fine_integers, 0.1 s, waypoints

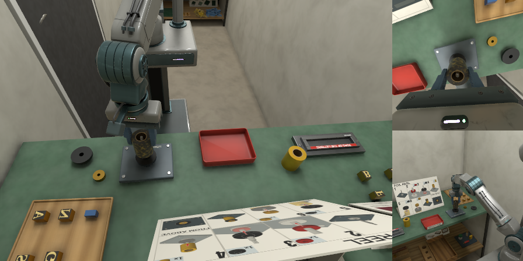R 700 0 115, 0 0 -100, -17 -98 0, 49. Camera 1046 75 562, -63 12 -77, 13 99 4
69968,-22,11499,-31289,2745,-21,4871

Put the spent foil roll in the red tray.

69992,-7,16586,-31313,2792,-125,4216
